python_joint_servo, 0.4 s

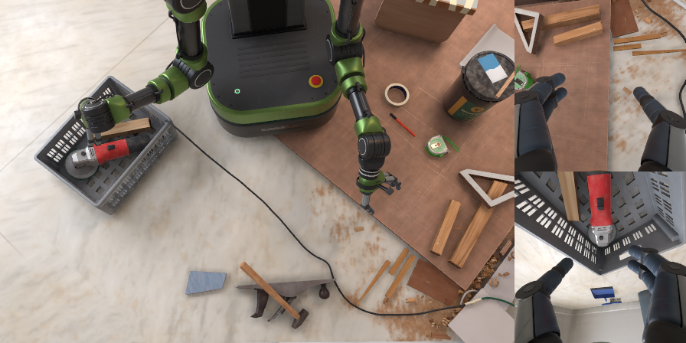R joints 54 1 117 -51 -106 -80, 243 -644 274, 7 -36 -93, 97 25 -3, 79, tips 0 -49 145, 12 48 147, -12 48 146. L joints 5 -3 103 14 -59 108, 564 283 227, 34 50 -80, 63 -75 -20, 98, tips 0 58 145, 12 -57 147, -12 -57 147. Torso joints 4. Camera 835 -166 1648, -27 4 -96, 11 99 1
right.servo_j([0.939, 0.026, 2.048, -0.884, -1.855, -1.396])
right.gripper.move(0.079)
right.move_thumb(0.000, -0.049, 0.145)
right.move_index(0.012, 0.048, 0.147)
right.move_middle(-0.012, 0.048, 0.146)
left.servo_j([0.083, -0.044, 1.796, 0.237, -1.037, 1.887])
left.gripper.move(0.098)
left.move_thumb(0.000, 0.058, 0.145)
left.move_index(0.012, -0.057, 0.147)
left.move_middle(-0.012, -0.057, 0.147)
torso.move(0.004)

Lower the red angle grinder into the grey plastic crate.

finish()
